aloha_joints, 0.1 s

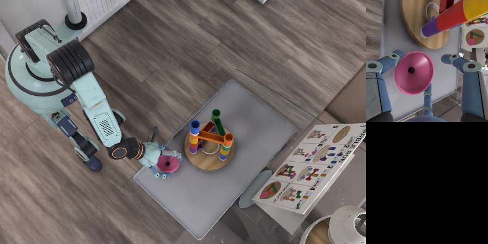R joints 13 38 112 106 38 -91, 551 5 837, 56 45 -70, 82 -45 36, 87, tips 0 -60 146, 36 21 146, -45 29 147. Torso joints 252. Camera 863 -337 2277, -24 31 -92, 79 61 1
[0.235, 0.668, 1.963, 1.852, 0.661, -1.586, 0.61, 0.000, -0.060, 0.146, 0.036, 0.021, 0.146, -0.045, 0.029, 0.147, 0.252]

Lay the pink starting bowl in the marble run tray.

[0.234, 0.671, 1.963, 1.859, 0.660, -1.593, 0.66, 0.000, -0.065, 0.146, 0.040, 0.023, 0.146, -0.049, 0.031, 0.147, 0.252]
